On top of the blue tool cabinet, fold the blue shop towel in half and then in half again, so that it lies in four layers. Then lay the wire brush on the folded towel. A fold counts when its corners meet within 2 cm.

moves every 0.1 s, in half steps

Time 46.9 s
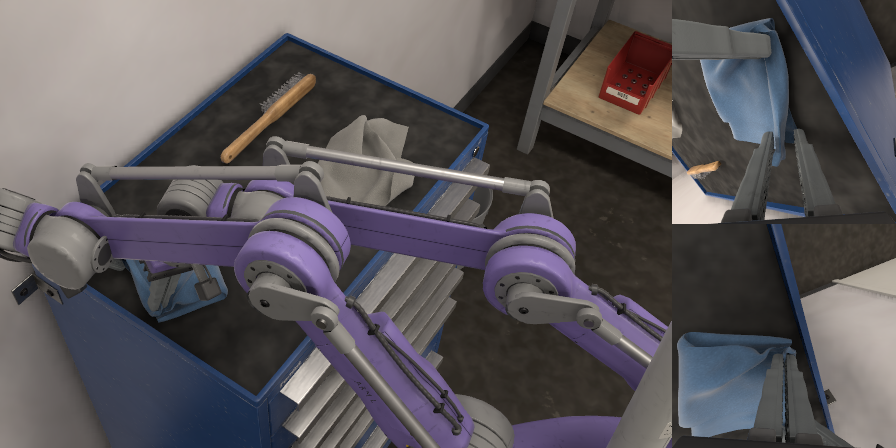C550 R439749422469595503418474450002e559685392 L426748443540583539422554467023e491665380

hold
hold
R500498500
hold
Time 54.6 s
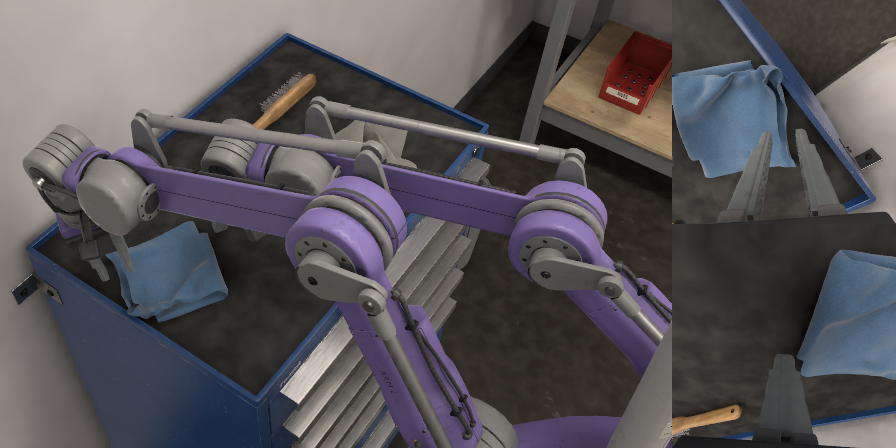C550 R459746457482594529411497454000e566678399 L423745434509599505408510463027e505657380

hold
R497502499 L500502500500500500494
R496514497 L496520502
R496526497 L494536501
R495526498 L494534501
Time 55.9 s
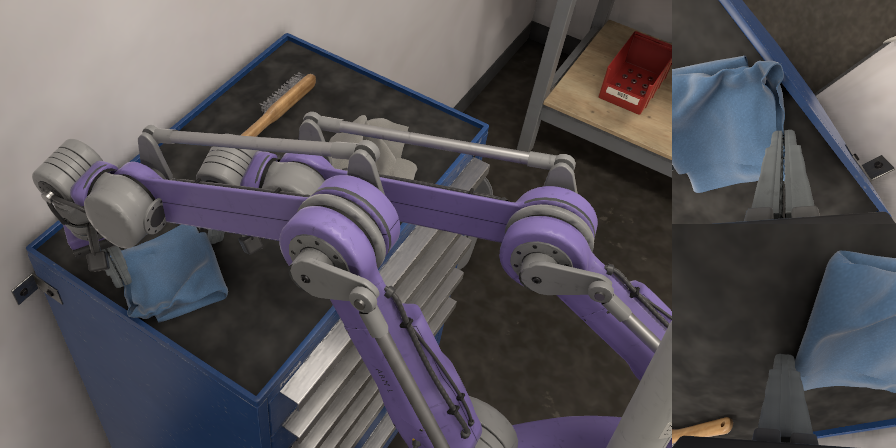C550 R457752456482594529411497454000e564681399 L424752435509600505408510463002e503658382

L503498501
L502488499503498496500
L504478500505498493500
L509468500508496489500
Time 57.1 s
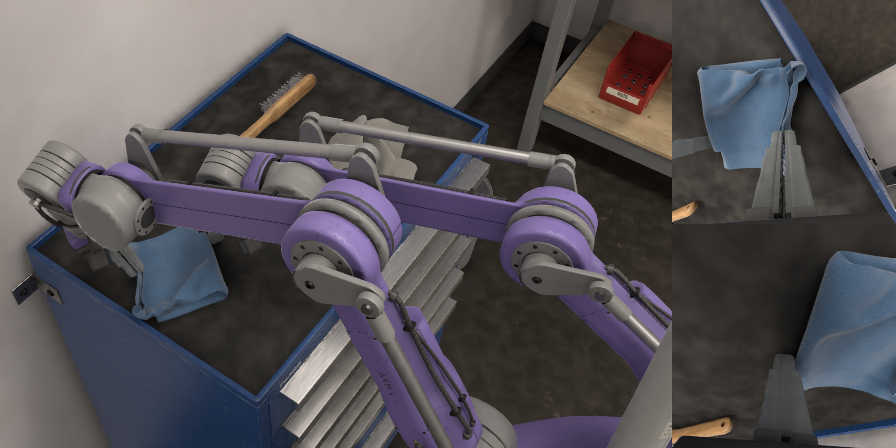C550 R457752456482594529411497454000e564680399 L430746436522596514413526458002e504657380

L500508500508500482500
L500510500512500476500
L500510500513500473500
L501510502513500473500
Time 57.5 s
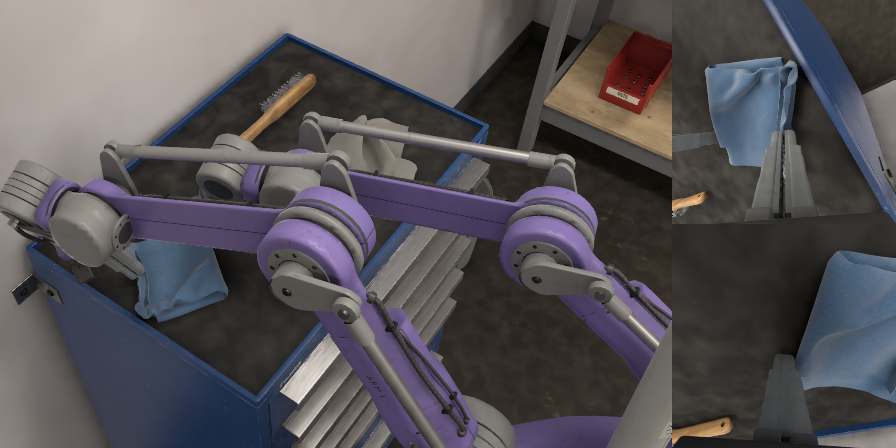C550 R457752456482594529411497454000e564680399 L430748436537590521419543460002e496662381

L503510501512502476500
L503510501510502481500
L502510499508500485500
L502506499504500491500
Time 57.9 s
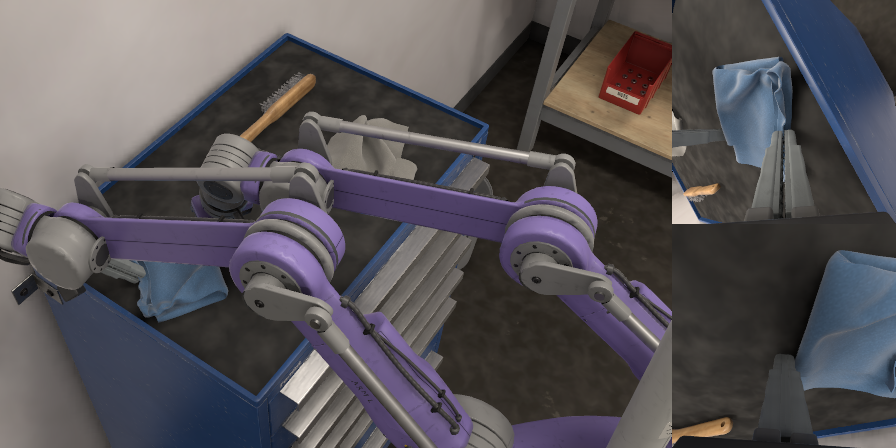C550 R457752456482594529411497454000e564680399 L431750436550582527426557464002e489667381

L500502500
hold
hold
hold
R503498501 L501498502
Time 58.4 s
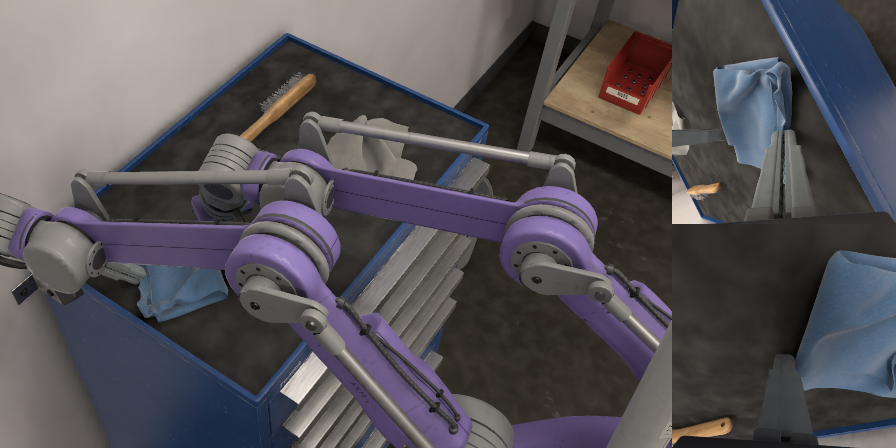C550 R457752456482594529411497454000e564680399 L430750436551581528427558465002e489668381

R517480507 L505488502
R532462513 L510476502
R546452514 L515468503
R557450513498500501500 L520464508
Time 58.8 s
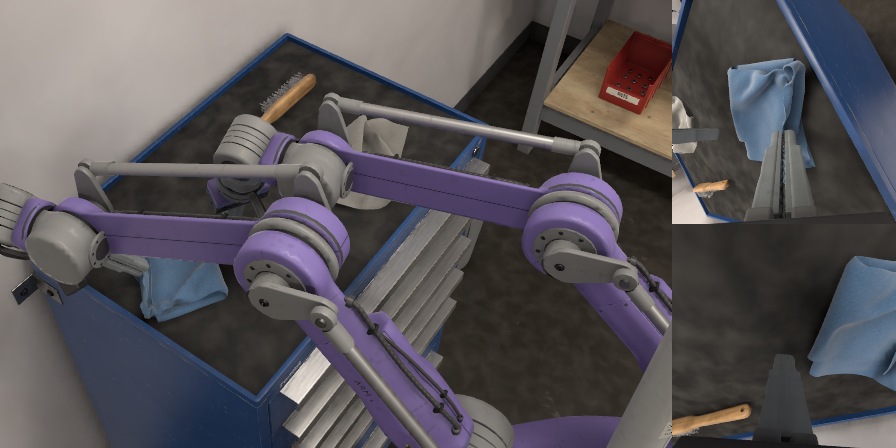C550 R465744458482594529411497454000e570674399 L433745437551581528427558465002e491665381

R566448510496500500500 L525458514499500503500
R575446505493500499500 L532454517497500504500
R580444505491498500500 L537452519497500504500
R578446502491498500500 L537454519497500504500
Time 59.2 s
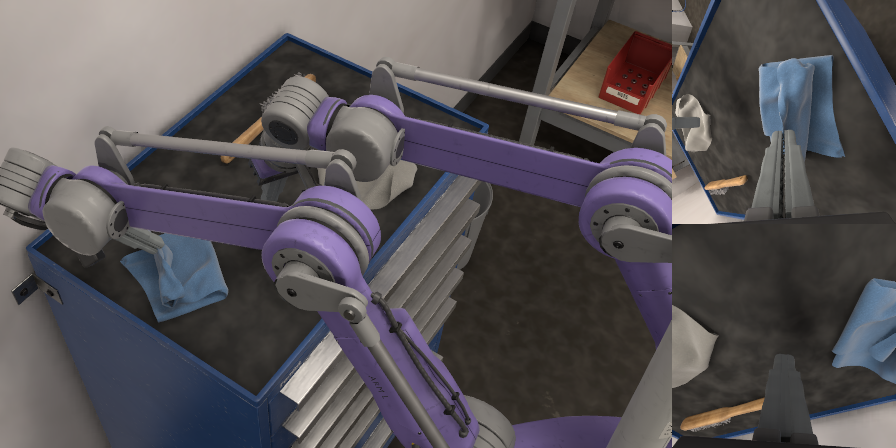C550 R481732460481595524412494453000e583663397 L440735440549583526425556464002e499660380

R565458490491500500500 L541464521497500504500
R548470479492500498500 L544474524497498504500
R534480471492500498500 L545482526497500504500
R527486470495500498500 L541486521499500503500
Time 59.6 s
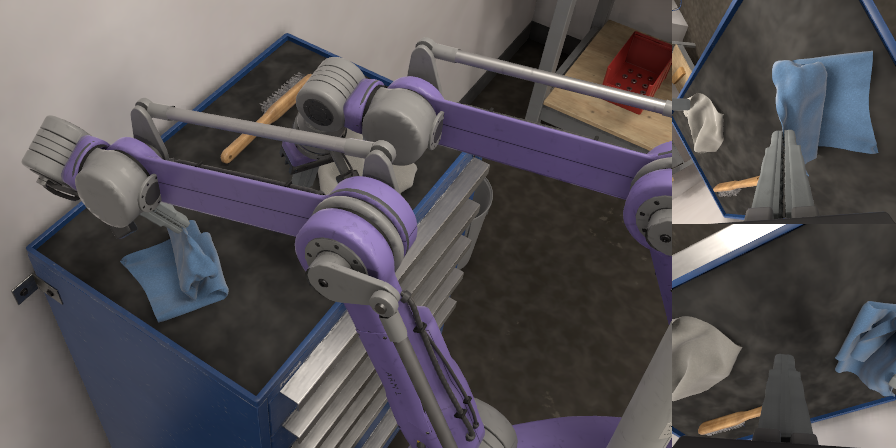C550 R490726456482597519412492454000e592656394 L448730445547585525424553462002e507655379

R515494481 L525492514
R503498494497500499500 L509498504
R497502499 L500502500500500500500
R498502501
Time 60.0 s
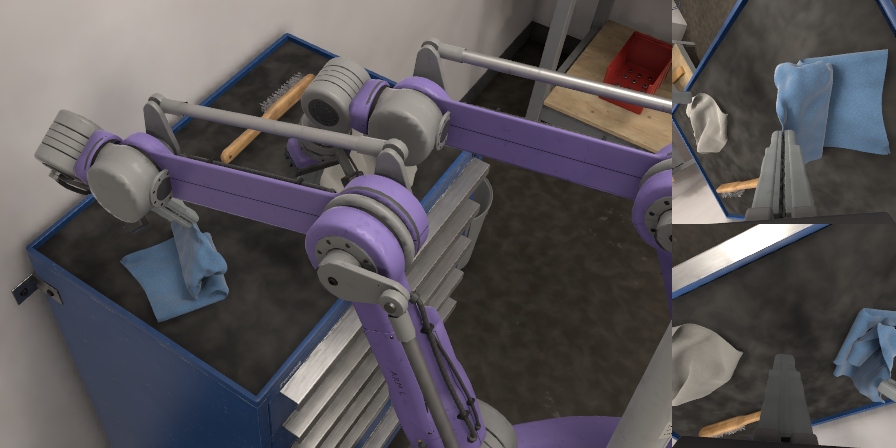C550 R492725453482597517412491454000e594655393 L451729446546585525423552462002e510654378

hold
hold
hold
L499496503
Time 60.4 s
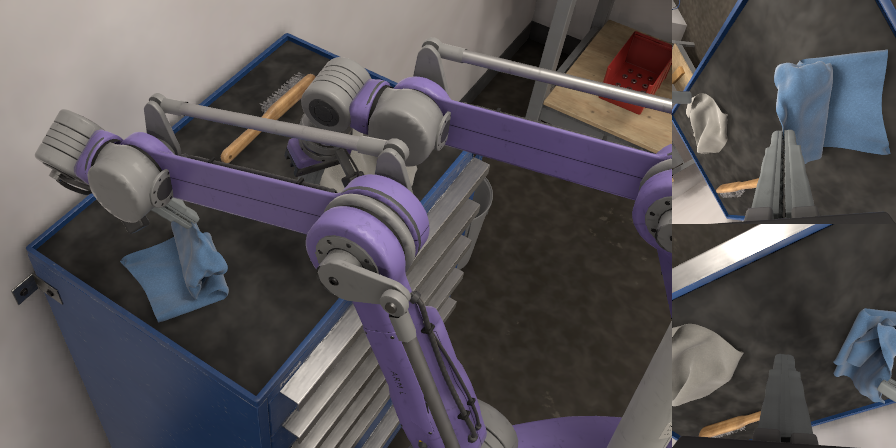C550 R492725453482597517412492454000e594655393 L452729446546585525423552462002e510654378

L506484508
L511476512
L497500504
L476530490
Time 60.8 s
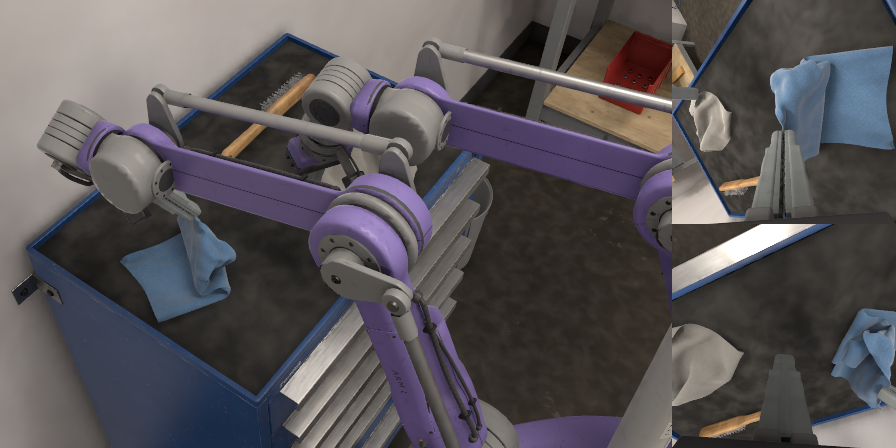C550 R492725453482597517412491454000e594655393 L452728447546585525423552462002e510654378

L461546482
L458546481
L460542480
L459540479
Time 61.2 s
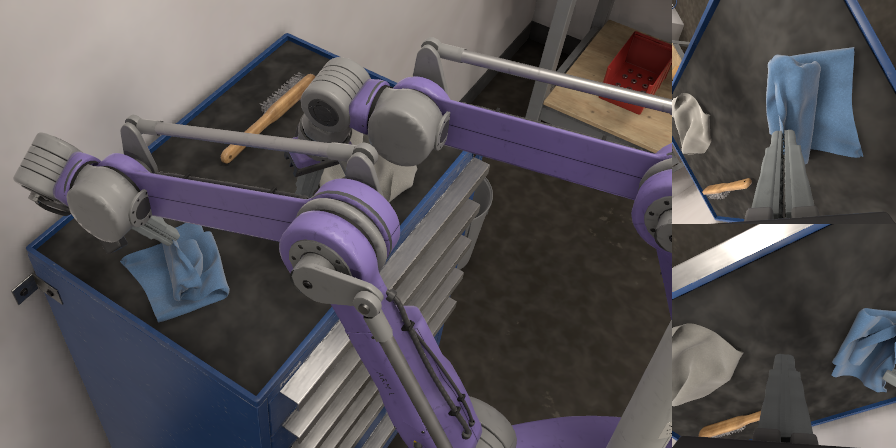C550 R492725453482597517412491454000e594655393 L443737443546585525424552462002e503658380

L462538479498500501500
L463536481
L468532483
L472528486
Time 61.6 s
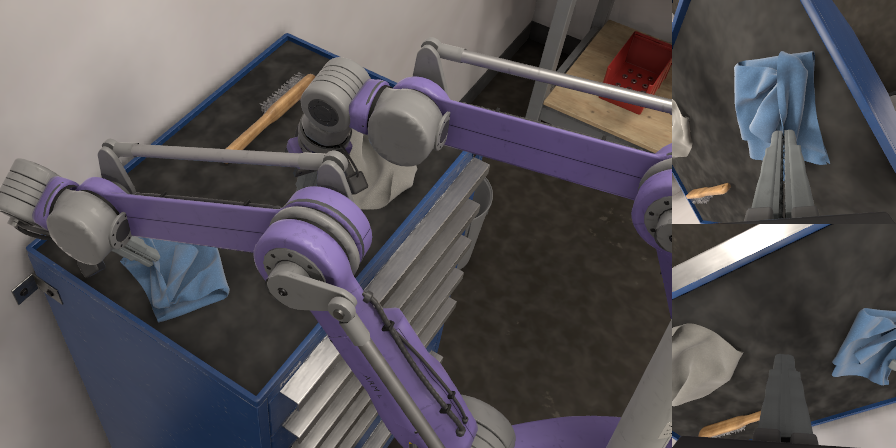C550 R492725453482597517412492454000e594655393 L435745439546586524423552462002e497662381

L475522486
L477520487
L478518489
L482514492
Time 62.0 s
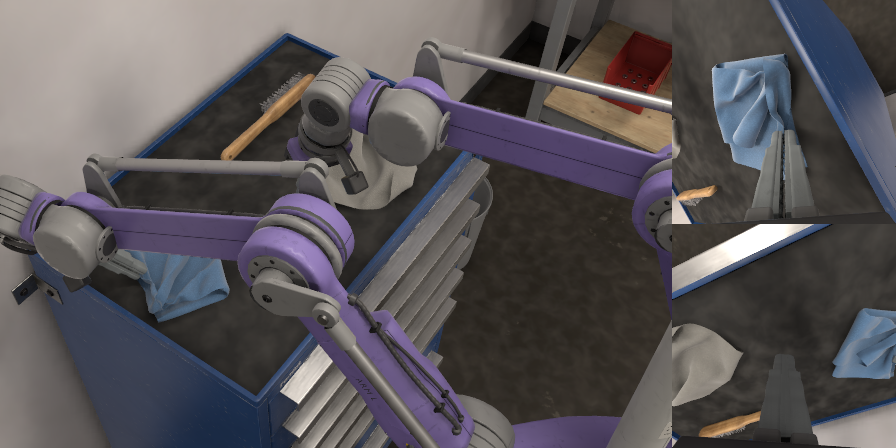C550 R492725453482597517412492454000e594655393 L430749437546586524423552462002e492665381

L490506494
hold
L500500500
hold
L500500500500500500515
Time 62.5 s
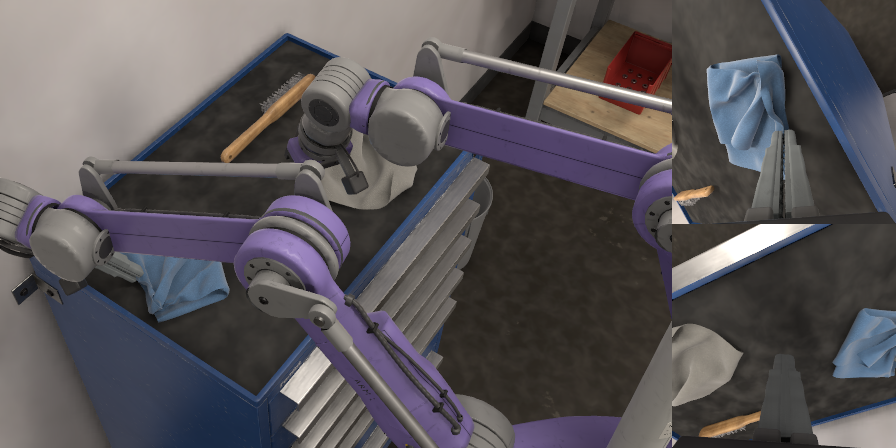C550 R492725453482597517412492454000e594655393 L429750436546586524423552462002e491666381

L500500500500500500508
hold
hold
hold
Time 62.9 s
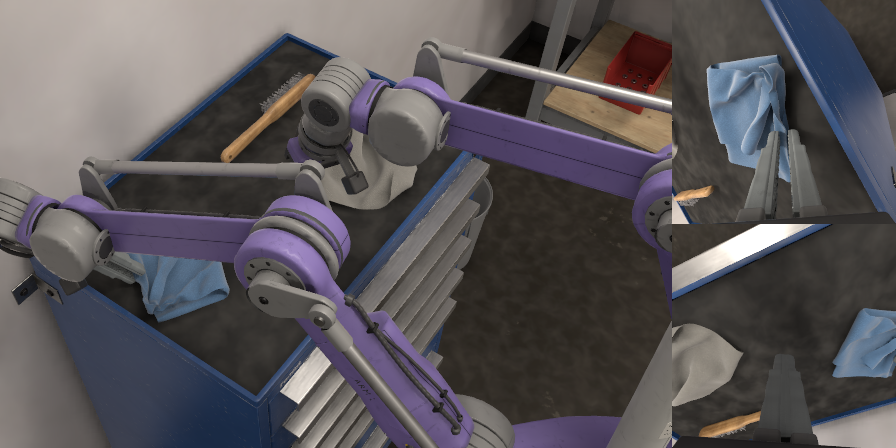C550 R492725453482597517412492454000e594655393 L430750436546586524423552462010e491666381

hold
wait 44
L500500500500500500507
hold
L497496499500500500514
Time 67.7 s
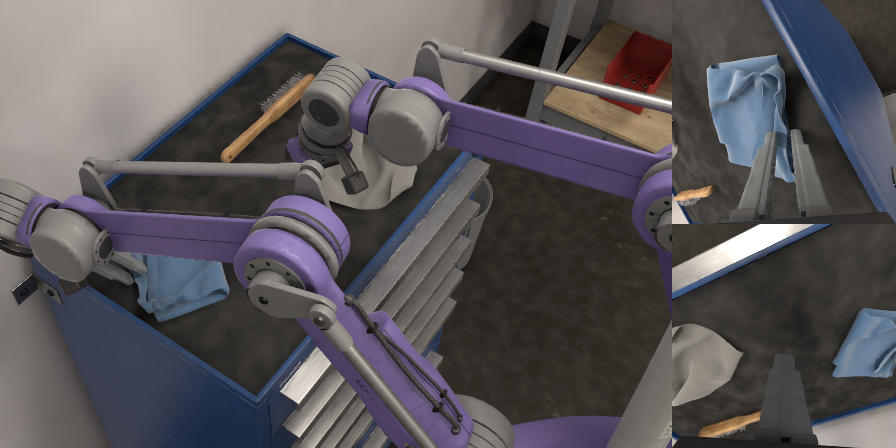C550 R492725453482597517412492454000e594655393 L429750436546586524423552462017e491666381

L496478497500502504500
L496462497498506510504
L507460501494510519500
L520464508494516528503
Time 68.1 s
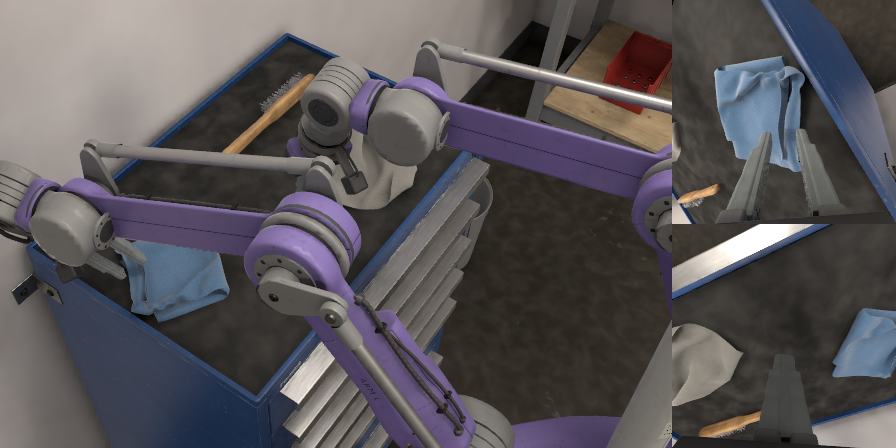C550 R492725453482597517412492454000e594655393 L429743436540589521418545464028e495662381

L532470513494520531500
L537478514494522531500
L542490516494524528500
L550498517494528523500
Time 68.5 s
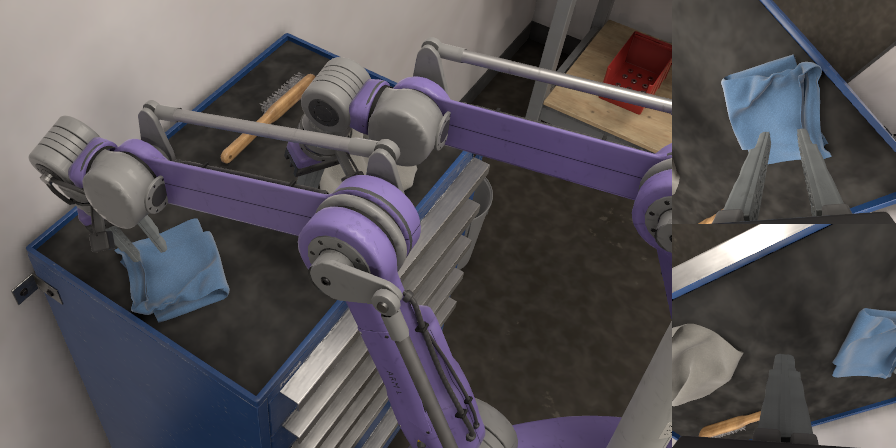C550 R492725453482597517412492454000e594655393 L437739439522597512406524478031e509654379

L552502517493530522500
L555504518493530522500
L555506518492530523500
L550510517492528520500
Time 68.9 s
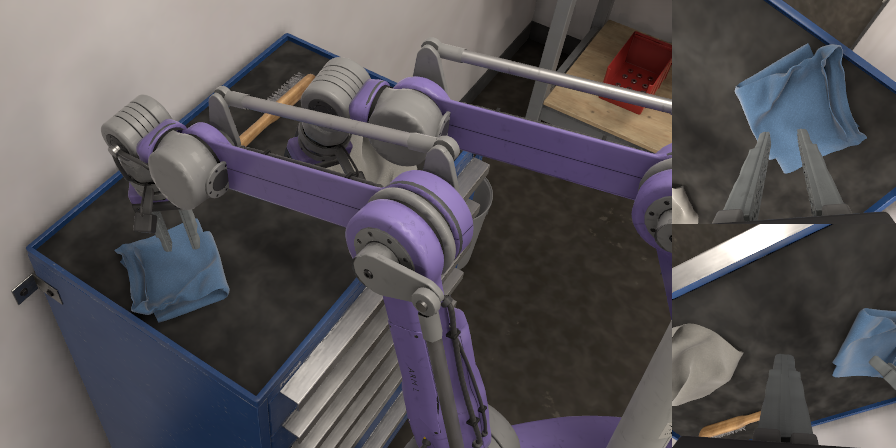C550 R492725453482597517412492454000e594655393 L449739443507600504400507499031e521650376

L539522513494520514500
L524534507496512509500
L503534505497506504500
L486528503
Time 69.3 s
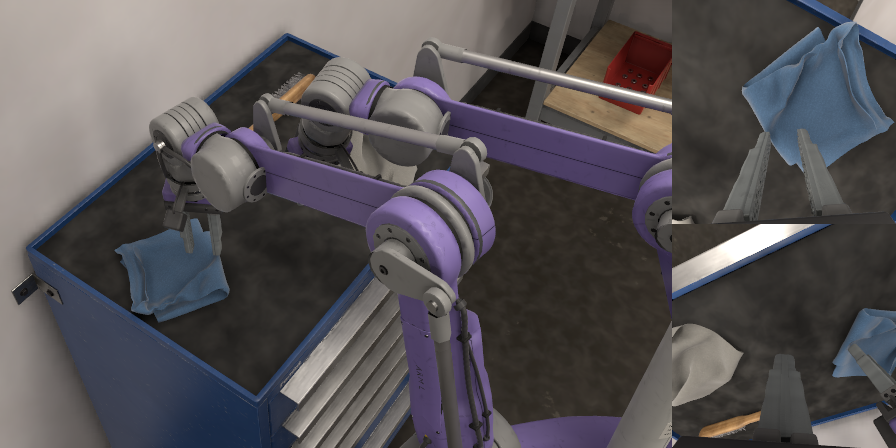C550 R492725453482597517412492454000e594655393 L454745445499600500400499510031e524649376

L471516502
L462506502
L461500503
L463496504
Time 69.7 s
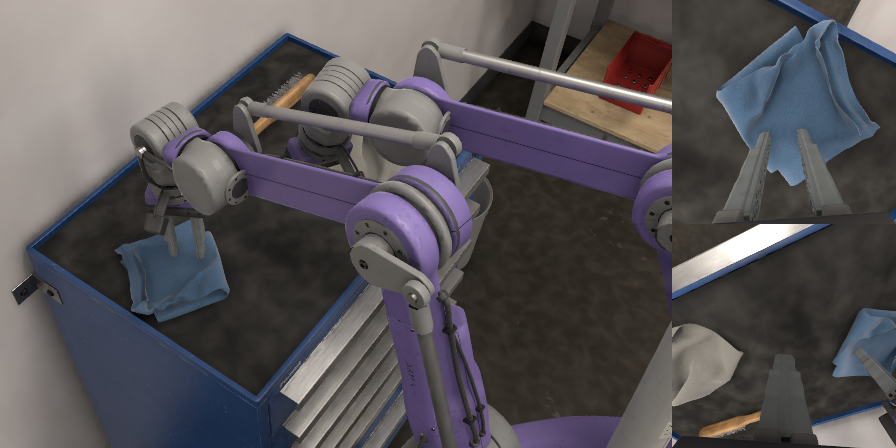C550 R492725453482597517412492454000e594655393 L447747445500600500400500510031e519651379

L470490503
L480484501
L491488500
hold
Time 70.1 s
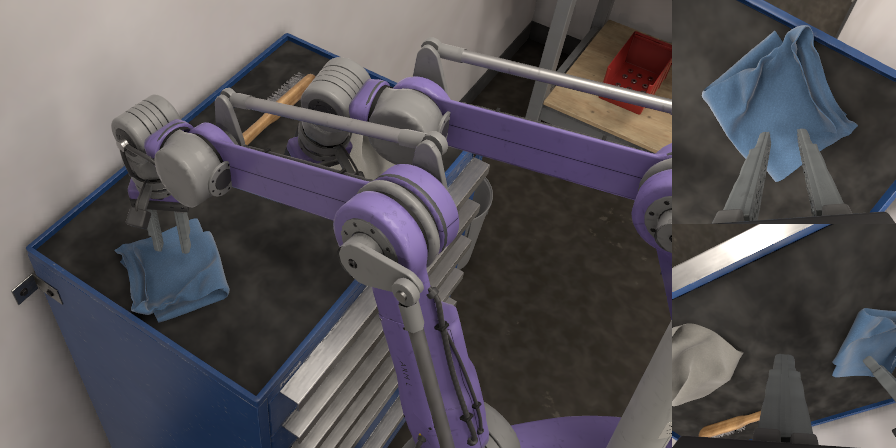C550 R492725453482597517412492454000e594655393 L443745446500600500400500510031e517652380

L498500501
hold
hold
hold
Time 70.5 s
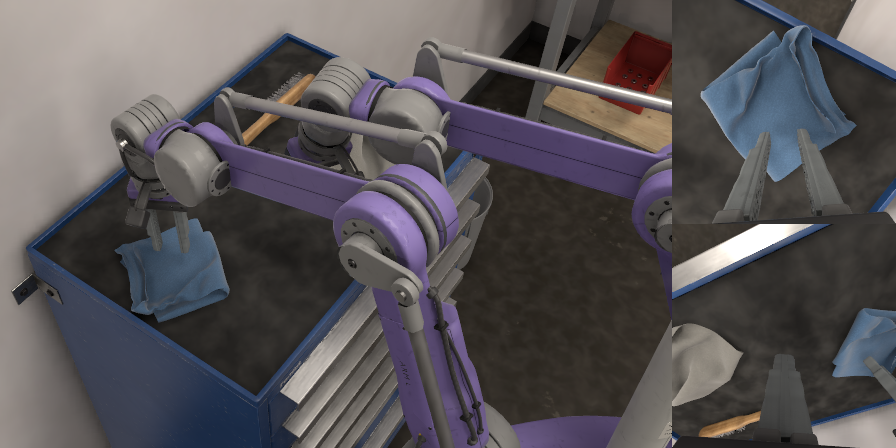C550 R492725453482597517412492454000e594655393 L442745446500600500400500510031e517652380

L484488483501488497493
L466478461500476496489
L449484443501468493500
L445498434501466488496
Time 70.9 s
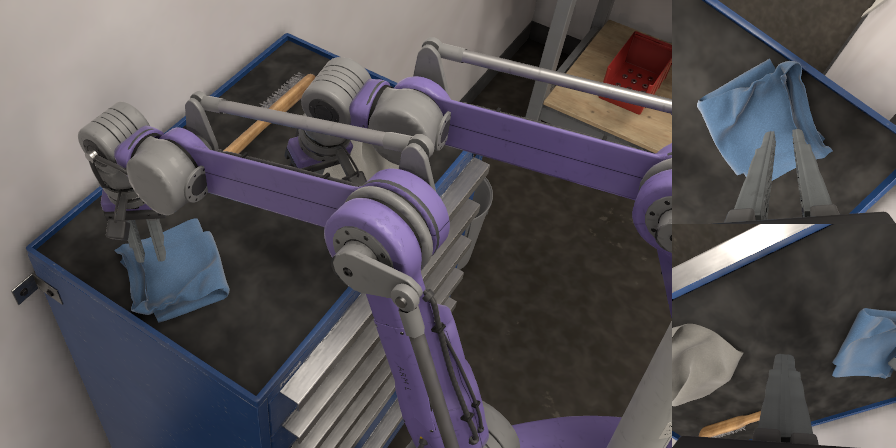C550 R492725453482597517412491454000e594655393 L436742439503600501400503495020e514653379

L453514441501472488500
L466526457500480491500
L482536480500490496500
L494540494
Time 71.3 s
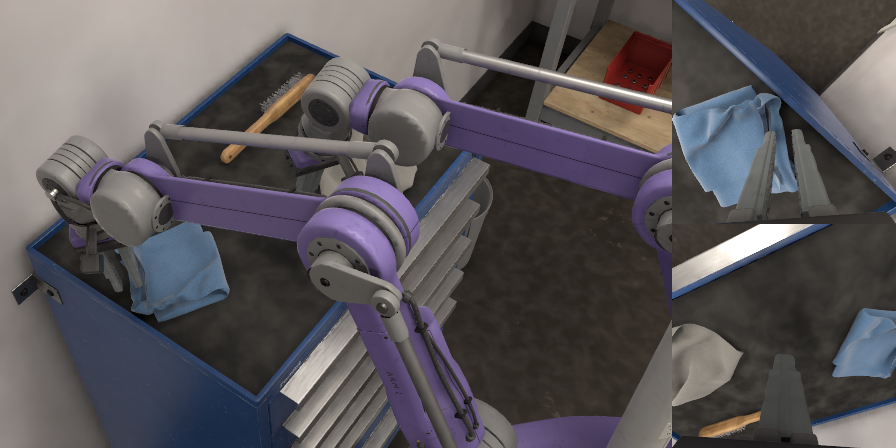C550 R492725453482597517412492454000e594655393 L428747430510600502403510479018e508655379

L502532499
L502522499500500500493
L503510501
L505504502500500500489
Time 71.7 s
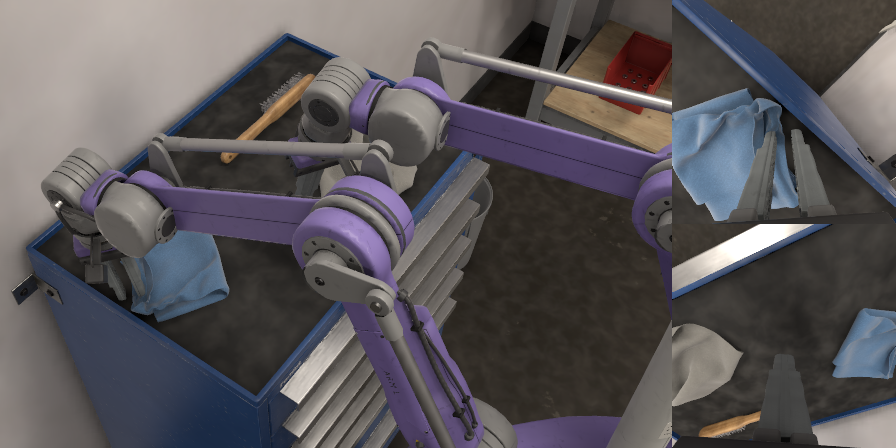C550 R492725453482597517412492454000e594655393 L428752429510600502403510479017e506656379

L506500503
L505500502500500500495
L505500502
L505502502
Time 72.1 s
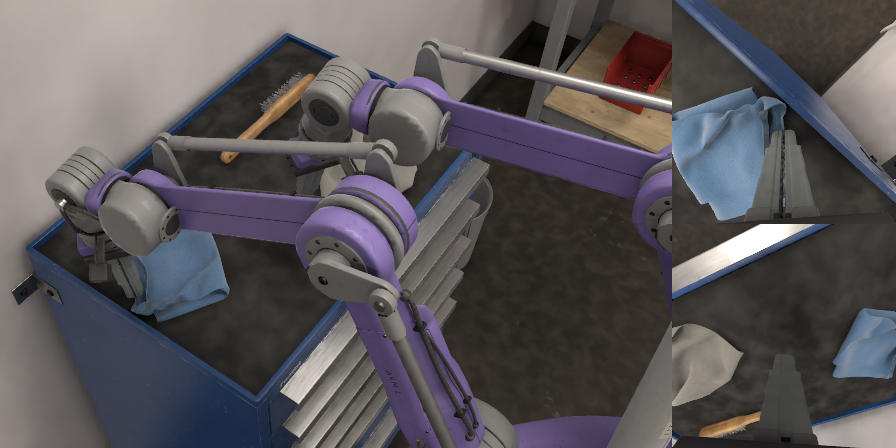C550 R492725453482597517412492454000e594655393 L430752430510600502403510479002e507656379

hold
L503500501
L502496499502496492500
L503492496505492484500
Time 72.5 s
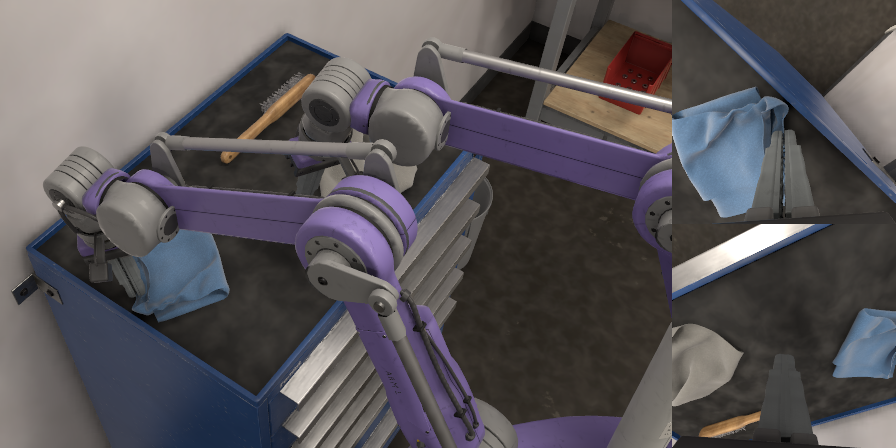C550 R492725453482597517412491454000e594655393 L430751430513599503404514477002e507656379

L502490492507488476500
L505490488508484473500
L508494485507484476500
L508500485503486480500
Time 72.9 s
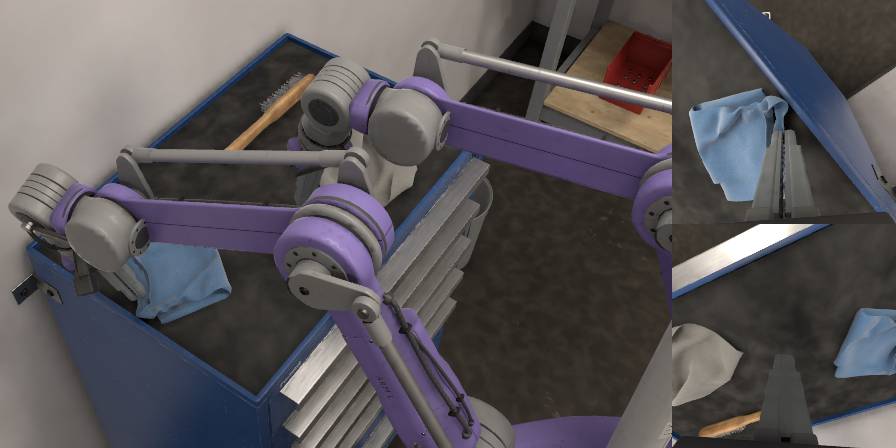C550 R492725453482597517412492454000e594655393 L431750427530595510410531468002e502658379

L504502491501490488500
hold
hold
hold
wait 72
